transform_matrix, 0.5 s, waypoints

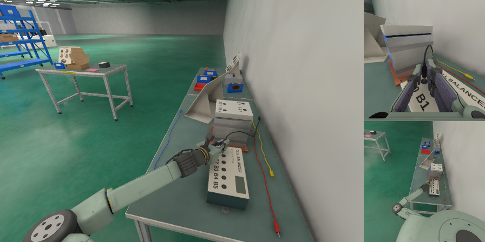R 810 54 120, 89 -42 -19, -42 -91 1, 12. Base. Head 21 32. Camera 240 32 571, 79 31 -52, 36 -93 0
matrix: 0.176 -0.424 0.888 0.810 -0.075 -0.906 -0.418 0.054 0.982 0.007 -0.191 0.120; gripper: 0.012
base: 0.000 0.000 0.000
head: 0.369 0.551

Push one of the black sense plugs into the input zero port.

matrix: 0.173 -0.425 0.888 0.810 -0.073 -0.905 -0.419 0.055 0.982 0.007 -0.188 0.096; gripper: 0.000
